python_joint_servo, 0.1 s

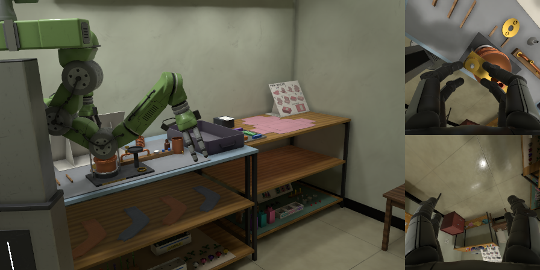R joints 87 -35 80 91 114 156 22, 105 -570 1068, 3 -34 -94, 100 8 0, 126, tips 18 -74 147, 18 74 147, -18 74 147, -18 -74 147. L joints -28 20 61 32 120 147 -53, 547 -46 1025, 0 0 -100, 94 -35 0, 34, tips 18 25 147, 18 -25 146, -18 -24 146, -18 24 146. Torso joints 757. Base. Camera -1118 -595 1454, 96 1 -26, 0 -100 -4
right.servo_j([1.516, -0.612, 1.392, 1.588, 1.984, 2.725, 0.380])
right.gripper.move(0.126)
right.move_thumb(0.018, -0.074, 0.147)
right.move_index(0.018, 0.074, 0.147)
right.move_middle(-0.018, 0.074, 0.147)
right.move_ring(-0.018, -0.074, 0.147)
left.servo_j([-0.482, 0.352, 1.056, 0.553, 2.096, 2.574, -0.920])
left.gripper.move(0.034)
left.move_thumb(0.018, 0.025, 0.147)
left.move_index(0.018, -0.025, 0.146)
left.move_middle(-0.018, -0.024, 0.146)
left.move_ring(-0.018, 0.024, 0.146)
torso.move(0.757)
base.move(0.000, 0.000, 0.000)

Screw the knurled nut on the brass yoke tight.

left.servo_j([-0.472, 0.411, 0.919, 0.663, 2.048, 2.641, -0.467])
left.gripper.move(0.035)
left.move_middle(-0.018, -0.025, 0.146)
